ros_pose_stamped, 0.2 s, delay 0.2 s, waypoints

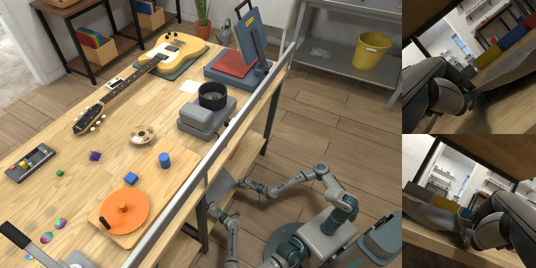R 592 109 250, 61 51 -61, 62 17 76, 0, tips 18 48 121, 21 59 122, 5 41 120, -8 29 64, -17 31 56. L 569 349 248, 65 14 -74, -72 -17 -67, 0, tips 18 -51 120, 26 -57 122, 6 -51 123, -8 -28 64, -17 -31 57. Camera -66 728 1782, 58 -32 -75, -53 -85 -4
right_pose: {position: {x: 0.5922, y: 0.1092, z: 0.2502}, orientation: {x: 0.488, y: 0.753, z: 0.421, w: 0.132}}
right_gripper: {position: 0.0000}
right_thumb: {thumb_x: 0.0180, thumb_y: 0.0477, thumb_z: 0.1210}
right_index: {index_x: 0.0207, index_y: 0.0594, index_z: 0.1221}
right_middle: {middle_x: 0.0052, middle_y: 0.0405, middle_z: 0.1196}
right_ring: {ring_x: -0.0082, ring_y: 0.0291, ring_z: 0.0641}
right_little: {little_x: -0.0173, little_y: 0.0314, little_z: 0.0564}
left_pose: {position: {x: 0.5690, y: 0.3494, z: 0.2476}, orientation: {x: -0.731, y: 0.580, z: -0.226, w: 0.279}}
left_gripper: {position: 0.0000}
left_thumb: {thumb_x: 0.0177, thumb_y: -0.0510, thumb_z: 0.1198}
left_index: {index_x: 0.0265, index_y: -0.0567, index_z: 0.1217}
left_middle: {middle_x: 0.0062, middle_y: -0.0506, middle_z: 0.1226}
left_ring: {ring_x: -0.0075, ring_y: -0.0283, ring_z: 0.0642}
left_little: {little_x: -0.0170, little_y: -0.0306, little_z: 0.0567}

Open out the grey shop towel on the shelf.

right_pose: {position: {x: 0.5912, y: 0.1082, z: 0.2489}, orientation: {x: 0.470, y: 0.753, z: 0.443, w: 0.120}}
right_thumb: {thumb_x: 0.0220, thumb_y: 0.0820, thumb_z: 0.0970}
right_index: {index_x: 0.0199, index_y: 0.0399, index_z: 0.1149}
right_middle: {middle_x: 0.0034, middle_y: 0.0279, middle_z: 0.1103}
right_ring: {ring_x: -0.0086, ring_y: 0.0293, ring_z: 0.0631}
right_little: {little_x: -0.0163, little_y: 0.0308, little_z: 0.0583}
left_pose: {position: {x: 0.5674, y: 0.3493, z: 0.2461}, orientation: {x: -0.722, y: 0.584, z: -0.236, w: 0.286}}
left_thumb: {thumb_x: 0.0216, thumb_y: -0.0825, thumb_z: 0.0976}
left_index: {index_x: 0.0191, index_y: -0.0354, index_z: 0.1123}
left_middle: {middle_x: 0.0036, middle_y: -0.0321, middle_z: 0.1107}
left_ring: {ring_x: -0.0077, ring_y: -0.0284, ring_z: 0.0629}
left_little: {little_x: -0.0165, little_y: -0.0307, little_z: 0.0573}
